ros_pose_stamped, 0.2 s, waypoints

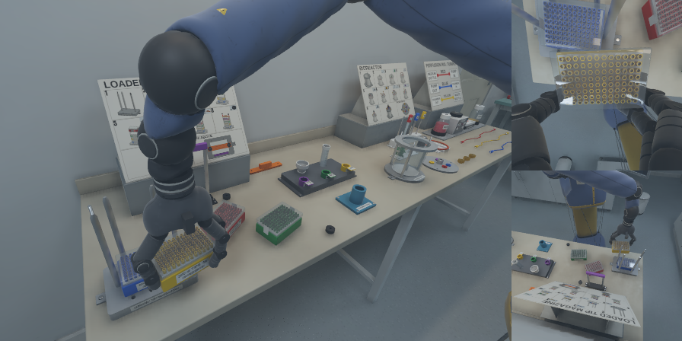R 702 140 136, -1 -1 -100, -40 -92 1, 102, tips 0 -64 176, 15 74 177, -15 47 178. Base. Camera 433 357 542, 44 -74 -50, -85 -53 4
pose: {position: {x: 0.7020, y: 0.1404, z: 0.1361}, orientation: {x: 0.979, y: -0.205, z: -0.002, w: 0.005}}
gripper: {position: 0.1022}
thumb: {thumb_x: 0.0000, thumb_y: -0.0640, thumb_z: 0.1764}
index: {index_x: 0.0152, index_y: 0.0744, index_z: 0.1768}
middle: {middle_x: -0.0152, middle_y: 0.0469, middle_z: 0.1781}
base: {forward: 0.0000, left: 0.0000, turn_left: 0.000}

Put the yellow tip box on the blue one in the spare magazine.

pose: {position: {x: 0.7307, y: 0.1731, z: 0.1262}, orientation: {x: 0.970, y: -0.242, z: 0.002, w: 0.002}}
gripper: {position: 0.0872}
thumb: {thumb_x: 0.0000, thumb_y: -0.0434, thumb_z: 0.1759}
index: {index_x: 0.0152, index_y: 0.0421, index_z: 0.1775}
middle: {middle_x: -0.0152, middle_y: 0.0465, middle_z: 0.1780}
base: {forward: 0.0001, left: 0.0000, turn_left: 0.000}
